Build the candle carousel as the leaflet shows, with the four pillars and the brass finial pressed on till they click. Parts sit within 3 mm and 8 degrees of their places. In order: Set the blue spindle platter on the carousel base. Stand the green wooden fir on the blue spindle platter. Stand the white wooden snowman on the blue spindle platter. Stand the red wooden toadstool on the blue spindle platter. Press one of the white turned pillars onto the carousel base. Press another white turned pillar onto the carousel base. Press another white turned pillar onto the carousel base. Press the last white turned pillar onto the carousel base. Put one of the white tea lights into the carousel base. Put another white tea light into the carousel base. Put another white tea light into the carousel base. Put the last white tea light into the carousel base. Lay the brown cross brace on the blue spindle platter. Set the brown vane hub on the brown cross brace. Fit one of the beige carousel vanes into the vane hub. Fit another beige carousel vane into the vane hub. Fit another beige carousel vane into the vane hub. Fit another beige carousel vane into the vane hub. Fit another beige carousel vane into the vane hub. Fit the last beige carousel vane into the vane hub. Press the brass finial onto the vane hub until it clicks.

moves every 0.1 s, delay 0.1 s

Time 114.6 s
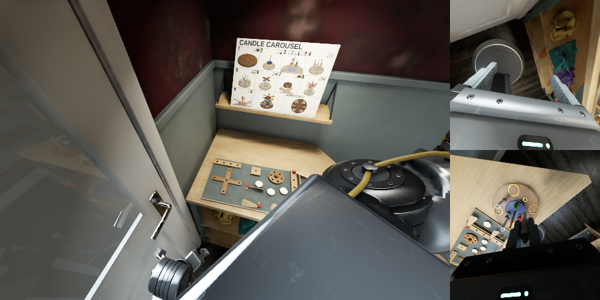C546 R661627326499600500568500426015e639528277 L471673272509597524572477566110e446646188 E462547

R499530499
R500530500e504522504
R500531501
R500531501
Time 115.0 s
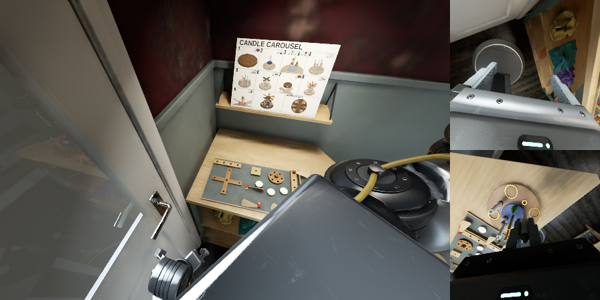C546 R661640326499600500568500426015e641537280 L471673272509597524572477566110e446646189 E462547

R500530500
R500530500
R500530499
R500528499e502523502
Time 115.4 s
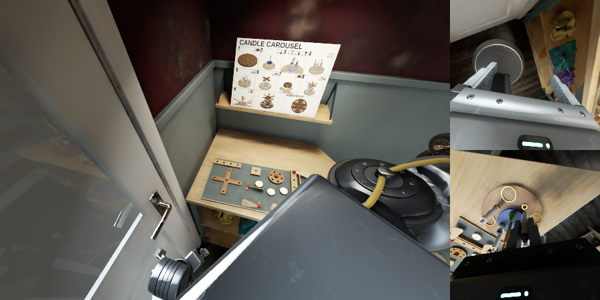C546 R661652326499600500568500426015e641545283 L471673272509597524572477566110e446646189 E462547

R501521499e502521499
R500514499
R500507499
R498503501
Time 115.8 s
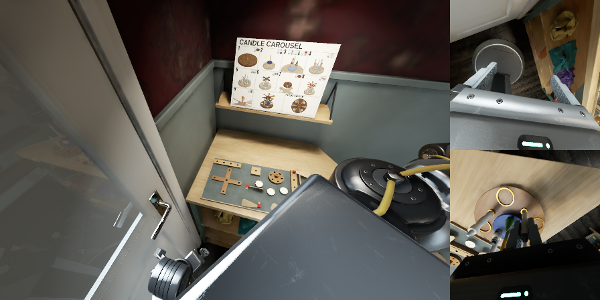C546 R661660326500600500568500426015e641550283 L471673272509597524572477566110e446646189 E462547

R499501500
hold
hold
hold
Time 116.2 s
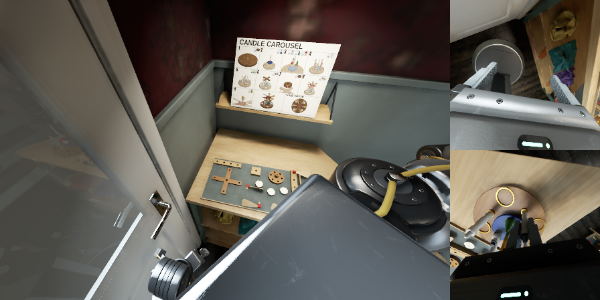C546 R661661326500600500568500426015e641551283 L471673272509597524572477566110e446646189 E462547

R498500501
R497501502
R497502502
R499503500
R499504500
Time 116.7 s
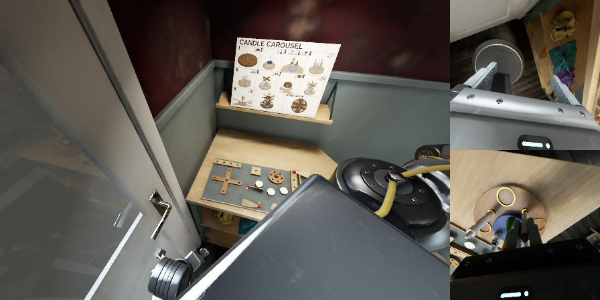C546 R660662327500600500568500426015e641551284 L471673272509597524572477566110e446646189 E462547

R500506500
R500508500
R500509500
R499509500
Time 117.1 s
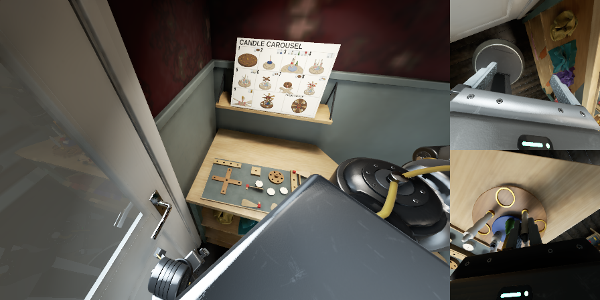C546 R661664327500600500568500426015e641554285 L472673272509597524572477566110e446646189 E462547

R499507500
hold
hold
hold
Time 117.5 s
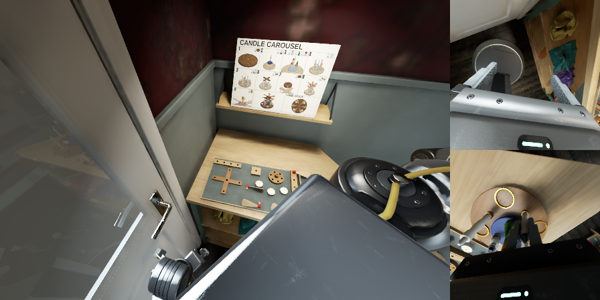C545 R661665327500600500568500426015e642554286 L472673273509597524571477566110e446646189 E462547

R499503500500500500509
R498500500
R499497500
R499494500500500500509
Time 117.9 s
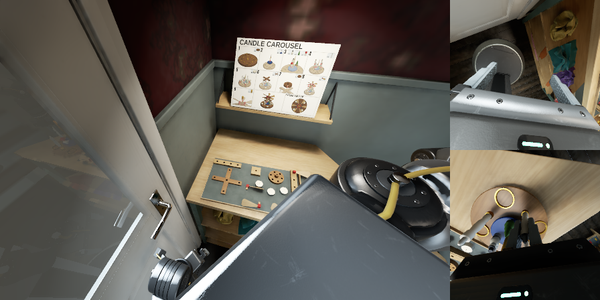C546 R661665327500600500567500426015e641554285 L471673272509597524572477566110e446646189 E462547

R498493499500500500509
R499493499500500500509
R499495499501500501509
R500497500501500501509
